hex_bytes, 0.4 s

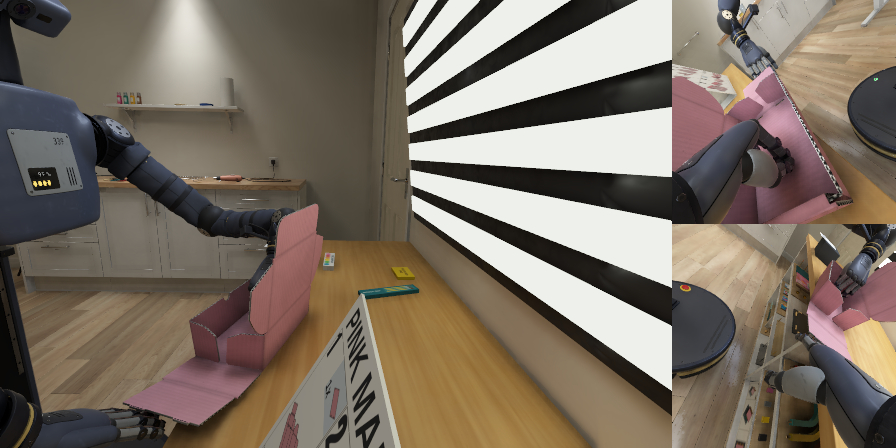R -303 396 287, -2 100 -7, 28 8 96, 82, tips 41 52 117, 27 143 97, 4 154 101, -18 145 97, -39 123 85. L -157 359 651, 1 100 0, 25 0 97, 0, tips 15 -43 123, 21 -48 125, 7 -47 124, -13 -51 121, -28 -53 109. Base. Camera 376, 0 22 98, 100 -2 0

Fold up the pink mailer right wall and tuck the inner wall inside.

78C8FE6F86848167FB2B98108197EB8008008008017D08488008008008008008007F67FF80C800800800FFF800800800800800800800800800800800800800800800800800800
